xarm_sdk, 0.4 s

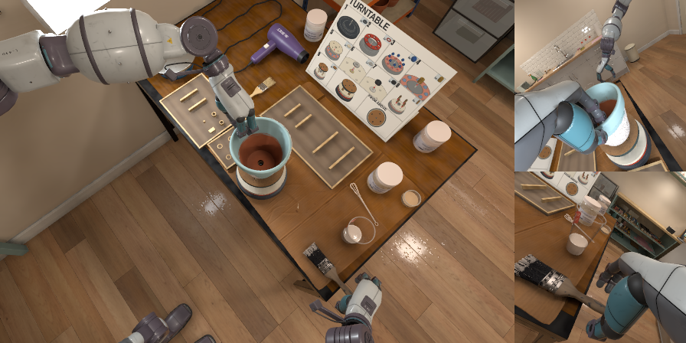R 669 -261 788, 0 -1 -100, 100 -6 0, 67, tips 22 14 153, 34 102 155, 9 101 154. L 735 275 996, 0 -14 -99, -2 99 -14, 0, tips 22 -48 152, 34 -67 154, 10 -67 154. Base. Camera 513 -40 1695, 22 26 -94, 73 -68 -1
right.set_servo_cartesian([669.0, -261.4, 788.1, 179.8, 0.7, 86.5])
right.set_gripper_position(480)
right.move_thumb(21.6, 14.0, 153.4)
right.move_index(33.7, 102.1, 154.6)
right.move_middle(8.6, 101.0, 154.2)
left.set_servo_cartesian([734.6, 275.4, 995.7, -172.0, -0.1, -178.9])
left.set_gripper_position(0)
left.move_thumb(22.3, -47.8, 152.0)
left.move_index(34.2, -67.5, 154.2)
left.move_middle(9.9, -67.3, 153.5)
base.move(0.0, 0.0, 0.0)

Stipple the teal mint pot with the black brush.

right.set_servo_cartesian([669.3, -260.7, 771.8, 179.8, 0.7, 86.5])
right.set_gripper_position(299)
right.move_thumb(21.6, 28.8, 153.4)
right.move_index(33.7, 86.7, 154.6)
right.move_middle(8.6, 89.1, 154.2)
left.set_servo_cartesian([734.8, 275.7, 994.9, -172.1, -0.1, -179.0])
left.move_thumb(23.3, -71.2, 142.7)
left.move_index(31.9, -57.3, 150.1)
left.move_middle(7.9, -55.1, 147.2)
base.move(0.0, -0.1, 0.0)
